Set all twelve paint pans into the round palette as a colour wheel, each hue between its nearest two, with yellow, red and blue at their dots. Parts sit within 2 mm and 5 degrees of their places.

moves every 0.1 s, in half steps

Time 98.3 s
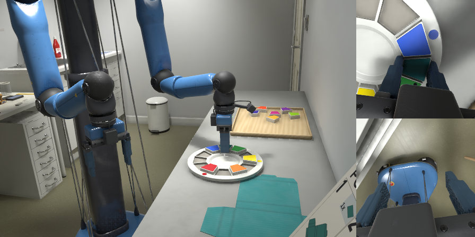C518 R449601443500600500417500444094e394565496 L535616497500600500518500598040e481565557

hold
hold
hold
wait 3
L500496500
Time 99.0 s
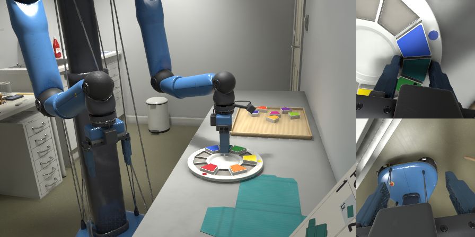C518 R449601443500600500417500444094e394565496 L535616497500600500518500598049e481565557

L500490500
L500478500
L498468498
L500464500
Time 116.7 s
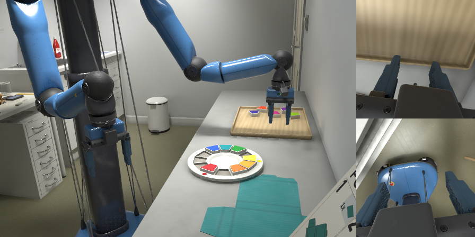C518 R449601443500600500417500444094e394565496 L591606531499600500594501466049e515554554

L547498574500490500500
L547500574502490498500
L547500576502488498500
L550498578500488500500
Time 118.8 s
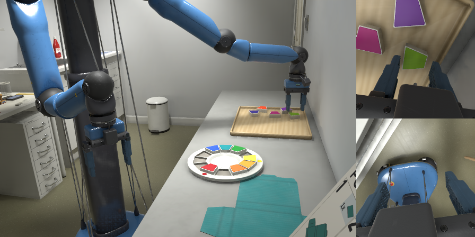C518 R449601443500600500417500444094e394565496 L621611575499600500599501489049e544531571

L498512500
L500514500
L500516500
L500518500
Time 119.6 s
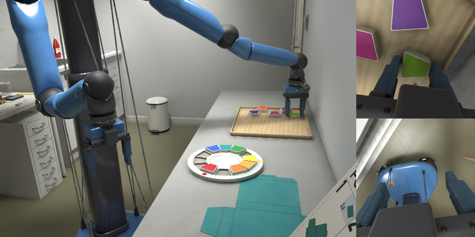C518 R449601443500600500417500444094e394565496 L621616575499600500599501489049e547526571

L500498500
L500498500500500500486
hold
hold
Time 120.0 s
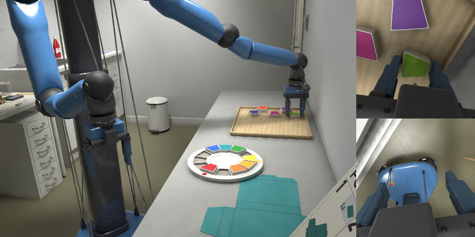C518 R449601443500600500417500444094e394565496 L621616575499600500599501489049e547526571

hold
hold
hold
L500500500500500500494
hold
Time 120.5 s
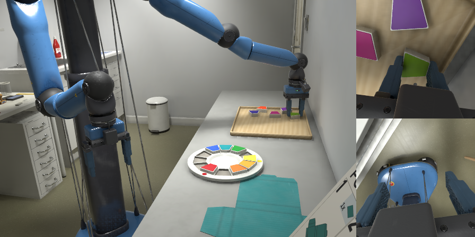C518 R449601443500600500417500444094e394565496 L621616575499600500599501489040e548526571

hold
hold
L498496500
L500492500
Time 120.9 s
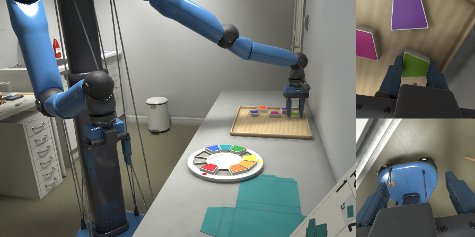C518 R449601443500600500417500444094e394565496 L621616575499600500599501489040e547527571

L500484500
L500472500
L498464498
L497458496
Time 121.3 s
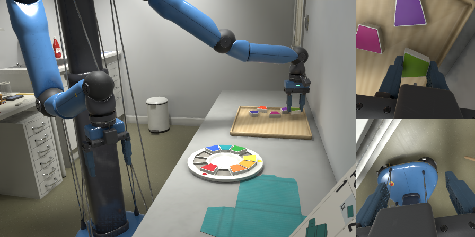C518 R449601443500600500417500444094e394565496 L621611575500600500599500489040e544531571

L495462497500502500500
L493470495500506500500
L493480491500508500500
L488490486500512500500
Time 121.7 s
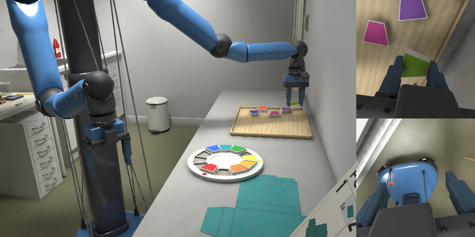C518 R449601443500600500417500444094e394565496 L619604573500600500599500485040e540536570

L485496480500518500500
L482498474500522500500
L479500469500526500500
L475500465500528500500
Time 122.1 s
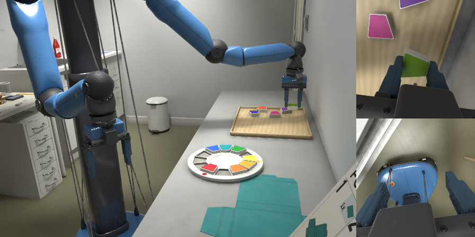C518 R449601443500600500417500444094e394565496 L615604568500600500595500467040e536540568

L470500462500532500500
L468500458500536502500
L467500456500536502500
L465500456500536500500
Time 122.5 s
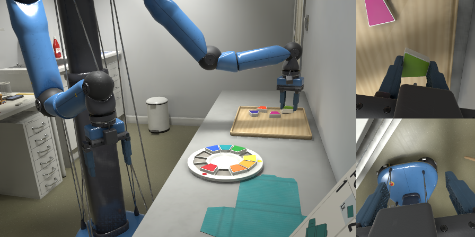C518 R449601443500600500417500444094e394565496 L608604558500600501583500444040e529546564

L465500454500538500500
L465500454500538500500
L467500456500536500500
L467500456500536500500
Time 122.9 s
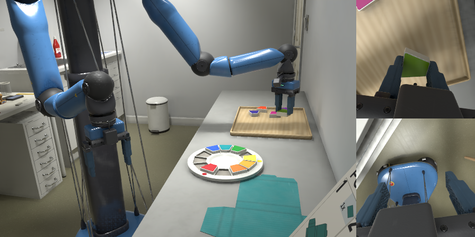C518 R449601443500600500417500444094e394565496 L600604549501600501563500422040e522551560

L467498456498538500500
L465498456498538502500
L465500456500538502500
L467500454500538500500
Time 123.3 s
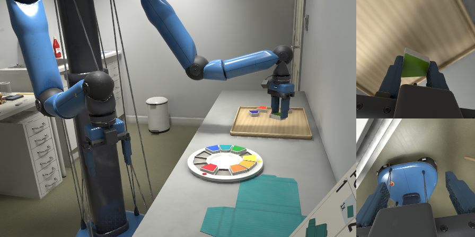C518 R449601443500600500417500444094e394565496 L592604539500600501538500407040e516554557

L467498454500536500500
L465498456500536500500
L467498456500538500500
L467498456500538500500
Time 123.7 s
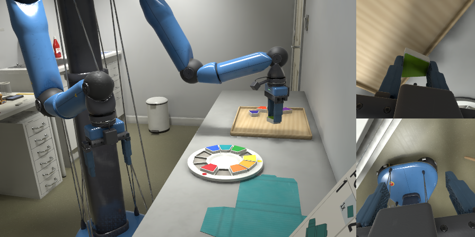C518 R449601443500600500417500444094e394565496 L585603529501600501510501400040e511557555

L465498456500536500500
L466500458500536502500
L467498456498538500500
L467500454498538500500
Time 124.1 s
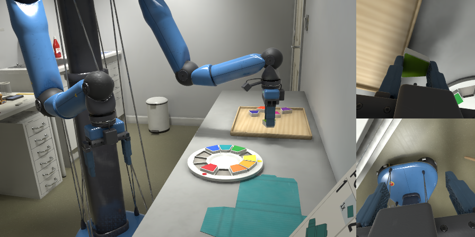C518 R449601443500600500417500444094e394565496 L578603521501600500485500401040e506558552

L465500454500538500500
L465498456500536500500
L465498456500536500500
L467498454500538502500
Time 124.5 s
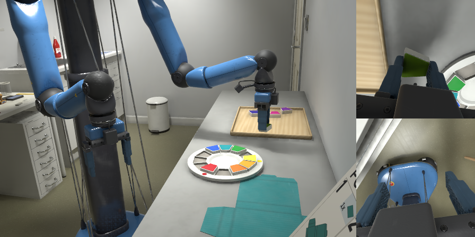C518 R449601443500600500417500444094e394565496 L570603510501600500455501411040e502559550

L467500454500538502500
L467500456500538500500
L466500458498538500500
L466498458498536500500
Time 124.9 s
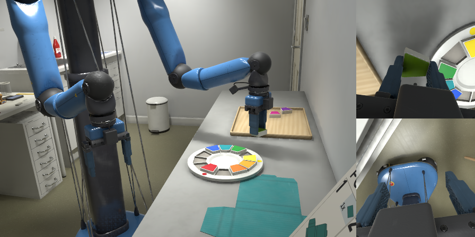C518 R449601443500600500417500444094e394565496 L562603501500600500431500428040e500560547

L466500458500536500500
L466500458500536500500
L470500460500534500500
L473500464500530500500
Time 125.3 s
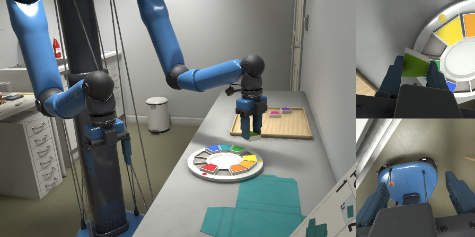C518 R449601443500600500417500444094e394565496 L555603492501600500414501449040e497560545

L475500467498526500500
L480500473498522500500
L485502478500518500500
L488504484500514500500
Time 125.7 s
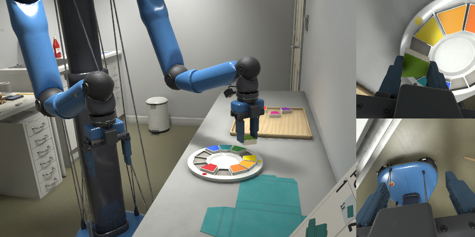C518 R449601443500600500417500444094e394565496 L551604486501600500407501463040e496560543

L490510489500510500500
L495516493500506500500
L497524496500504500500
L498528498
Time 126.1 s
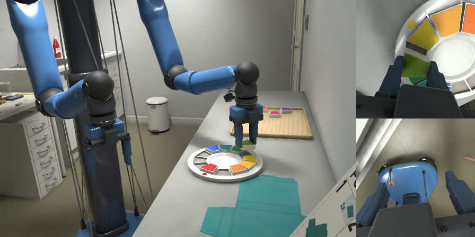C518 R449601443500600500417500444094e394565496 L550607485501600500406500467040e495560542

L498526498
L500520498
L500512500
L500506500
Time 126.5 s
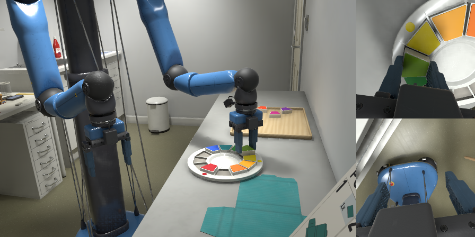C518 R449601443500600500417500444094e394565496 L549612484501600500406500467040e495560543

hold
hold
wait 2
L500500502
L502502502
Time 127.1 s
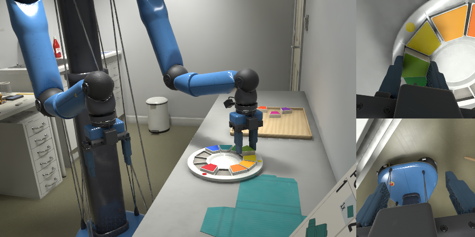C518 R449601443500600500417500444094e394565496 L550612485501600500406500467040e495560543

L502504502
L502504502
L500504502
hold
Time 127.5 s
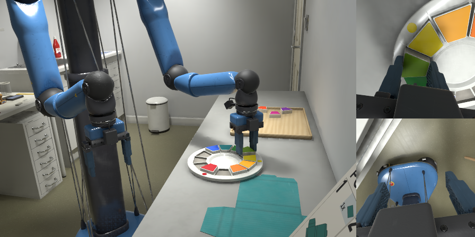C518 R449601443500600500417500444094e394565496 L550613485501600500406500467040e495560543

hold
hold
L500500500500498500500
hold
L498502500
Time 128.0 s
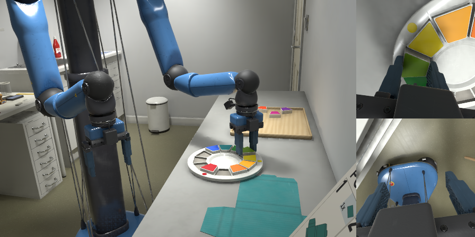C518 R449601443500600500417500444094e394565496 L550614485501600500406500466040e495560543

L498502500
L498504500
L500504500
L500504500
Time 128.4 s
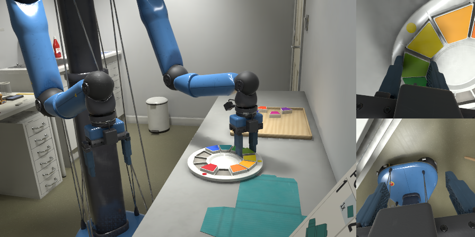C518 R449601443500600500417500444094e394565496 L550615485501600500406500466040e495560543

L500504500
L500506500
hold
L500502500
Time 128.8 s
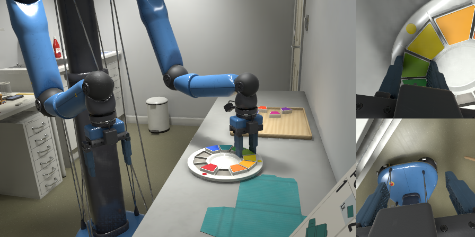C518 R449601443500600500417500444094e394565496 L550616485501600500406500466040e495560543

hold
hold
L500500500500500500514
L500500500500500500509
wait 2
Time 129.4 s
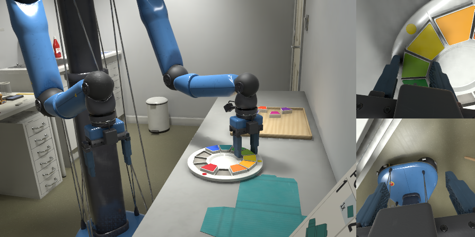C518 R449601443500600500417500444094e394565496 L550616485501600500406501466054e495560543

hold
hold
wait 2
L500496502
L500490502
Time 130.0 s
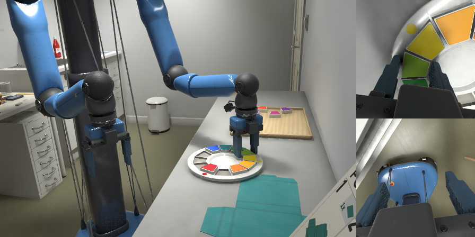C518 R449601443500600500417500444094e394565496 L550616485501600500406501466049e495560543

L500478500
L500468500
L500464502
L503466506500498500503
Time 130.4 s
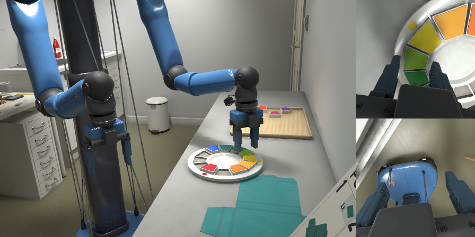C518 R449601443500600500417500444094e394565496 L550610485501600500406501466049e495560543

L508474513500496500500
L514486524500492502500
L522496541500488502500
L529500559500484500500
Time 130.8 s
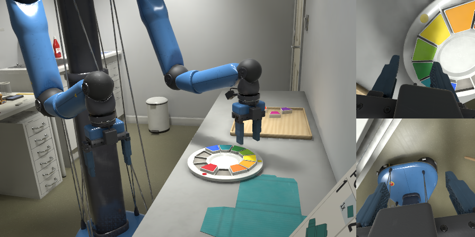C518 R449601443500600500417500444094e394565496 L553606490500600500408500461052e496560545

L534498570500480500500
L535498576500476500500
L538500579500476500500
L540502581502476500500
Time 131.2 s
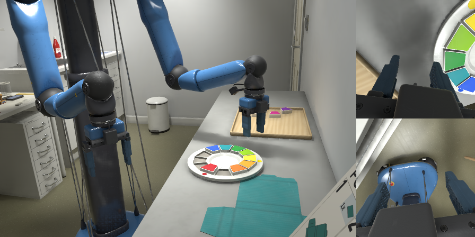C518 R449601443500600500417500444094e394565496 L561606507500600499416499446052e496561551

L540502583502476500500
L540502581502476500500
L540502581500476500500
L540500579500476498500
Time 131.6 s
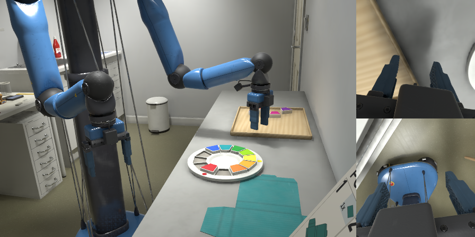C518 R449601443500600500417500444094e394565496 L571606524500600499427499431052e499561556

L538500579502476498500
L538500579502476500500
L540498579500476500500
L544496579500476500500
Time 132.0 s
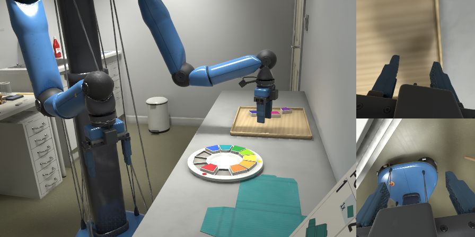C518 R449601443500600500417500444094e394565496 L580606542500600499441500419052e503560560

L542498579502476500500
L542500581502476500500
L540500581500476500500
L540498579500476500500
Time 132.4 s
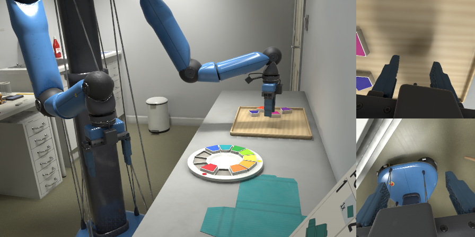C518 R449601443500600500417500444094e394565496 L589606559500600499457499410052e510558565

L538498579502476500500
L537498577502476500500
L535500572502478498500
L529504562500482498500
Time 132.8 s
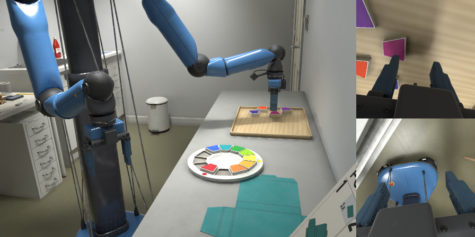C518 R449601443500600500417500444094e394565496 L598606576500600500474500403052e518553570

L523508547500486500500
L517510532502490500500
L509512517
L503512508500498500500
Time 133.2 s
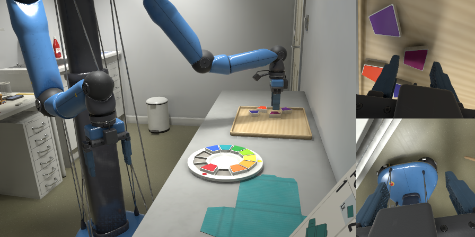C518 R449601443500600500417500444094e394565496 L602608583500600500481500402052e523551573

L502508502
L500504500
hold
hold
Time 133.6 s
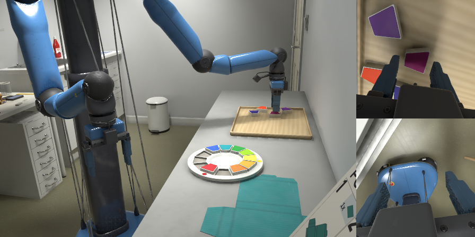C518 R449601443500600500417500444094e394565496 L602610584500600500482500402052e523550574

hold
L498502500
L498506498
L496512499500498500500
L496518499
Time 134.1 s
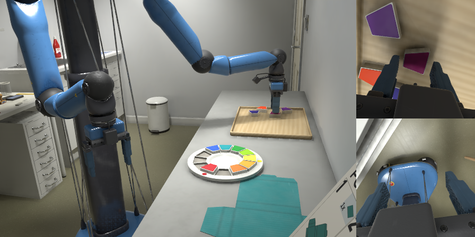C518 R449601443500600500417500444094e394565496 L601612583500600500483500402052e522551573

L498518500
L500516500
L500512500
L500508500
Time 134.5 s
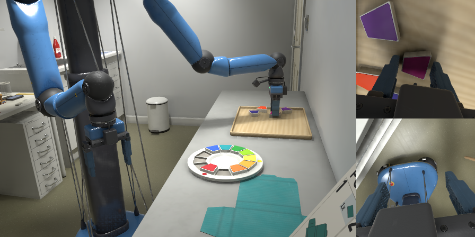C518 R449601443500600500417500444094e394565496 L601616583500600500483500401052e522551573

hold
L500502500
L500500500500500500483
hold
hold
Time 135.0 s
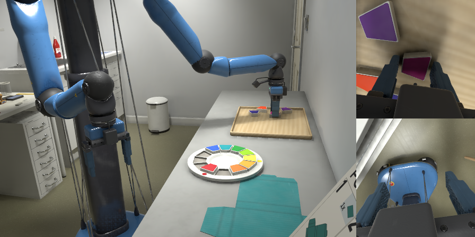C518 R449601443500600500417500444094e394565496 L601616583500600500483500401052e522551573

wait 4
L500500500500500500494
hold
hold
L500498500
